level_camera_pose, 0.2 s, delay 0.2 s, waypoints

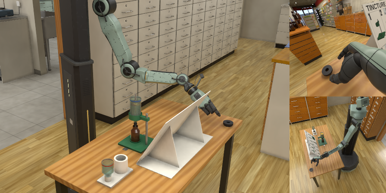R 427 792 1704, 71 70 6, 8 0 -100, 47, tips 19 11 149, 19 102 150, 8 52 89, -13 48 79. Base. Camera 884, 1 38 92, 100 -2 0
R607698676571570506508500400047t500500500i500500500m500500500r500500500 B500500500

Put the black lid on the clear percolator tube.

R616705674571569511516500401047
